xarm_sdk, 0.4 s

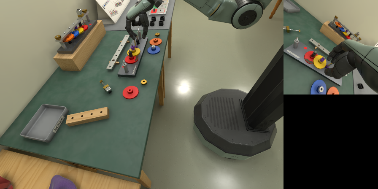R 654 20 937, 5 0 -100, 100 -2 5, 29, tips 20 32 149, 31 80 150, 8 80 150, -14 49 80. Base. Camera 450 665 1310, 24 -58 -78, -97 -20 -15
arm.set_servo_cartesian([654.3, 20.5, 937.2, 177.0, 0.1, 89.0])
arm.set_gripper_position(213)
arm.move_thumb(19.7, 32.3, 149.1)
arm.move_index(30.7, 80.2, 150.4)
arm.move_middle(8.4, 80.3, 149.9)
arm.move_ring(-13.6, 48.7, 79.7)
base.move(0.0, 0.0, 0.0)

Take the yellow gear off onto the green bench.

arm.set_servo_cartesian([689.8, 41.9, 925.1, 176.7, 0.0, 88.9])
arm.move_thumb(19.5, 31.8, 149.1)
arm.move_middle(8.4, 80.8, 149.9)
arm.move_ring(-13.6, 48.7, 79.8)
